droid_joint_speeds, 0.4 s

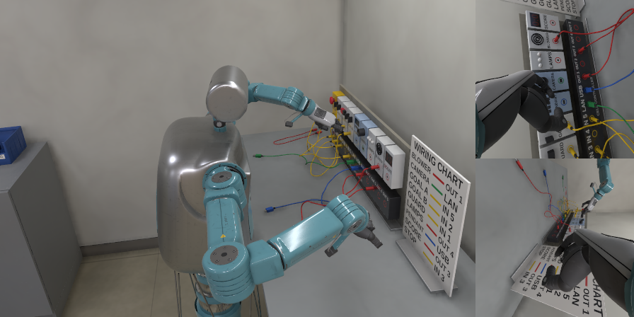R joints 106 98 -90 124 118 -48 -87, 441 -341 229, 67 0 -74, -1 100 0, 15, tips 17 26 106, 17 68 108, 6 43 74. L joints 113 73 -95 130 53 -66 8, 519 317 249, 45 49 -75, -73 68 0, 15, tips 17 -26 107, 17 -68 108, 6 -43 74. Torso joints 274. Base. Camera 70 -1213 921, 4 90 -44, 99 -9 -9

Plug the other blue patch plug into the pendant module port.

[0.00, 0.00, 0.00, 0.00, 0.00, 0.00, 0.00, 0.85, 0.000, 0.000, 0.000, 0.000, 0.000, 0.000, 0.000, 0.000, 0.000, 0.00, -0.40, 0.04, 0.16, -0.18, -0.90, 0.87, 0.84, 0.000, 0.000, 0.000, 0.000, 0.000, 0.000, 0.000, 0.000, 0.000, 0.000, 0.000, 0.000, 0.000]
